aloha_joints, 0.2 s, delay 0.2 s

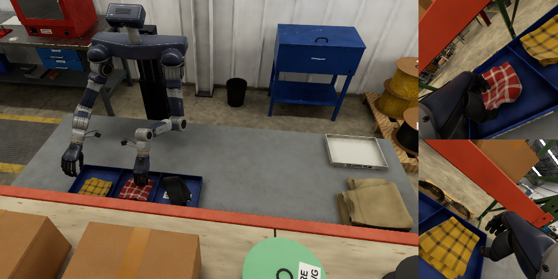R joints 32 44 -55 89 10 -65 31, 642 -166 134, 31 0 -95, 95 0 31, 40, tips 15 19 125, 21 74 126, 4 74 126, -13 75 122, -27 77 110. L joints 8 29 -26 86 -1 -75 21, 588 125 51, 5 0 -100, -100 -3 -5, 50, tips 15 -14 124, 21 -80 125, 4 -80 125, -13 -81 122, -27 -82 109. Torso joints 591. Base. Camera 1393 618 1183, -71 -12 -70, -15 99 -2
[0.132, 0.510, -0.453, 1.505, -0.024, -1.304, 0.373, 0.52, 0.015, -0.014, 0.124, 0.021, -0.080, 0.125, 0.004, -0.080, 0.125, -0.013, -0.081, 0.122, -0.027, -0.082, 0.109, 0.556, 0.767, -0.959, 1.554, 0.182, -1.127, 0.548, 0.42, 0.015, 0.019, 0.125, 0.021, 0.074, 0.126, 0.004, 0.074, 0.126, -0.013, 0.075, 0.122, -0.027, 0.077, 0.110, 0.591, 0.000, 0.000, 0.000]

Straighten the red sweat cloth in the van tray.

[0.131, 0.499, -0.455, 1.496, -0.031, -1.286, 0.378, 0.46, 0.015, -0.017, 0.124, 0.021, -0.077, 0.125, 0.004, -0.077, 0.125, -0.013, -0.078, 0.122, -0.027, -0.079, 0.109, 0.555, 0.767, -0.959, 1.553, 0.182, -1.127, 0.548, 0.42, 0.015, 0.019, 0.125, 0.021, 0.074, 0.126, 0.004, 0.074, 0.126, -0.013, 0.075, 0.122, -0.027, 0.077, 0.110, 0.591, 0.000, 0.000, 0.000]
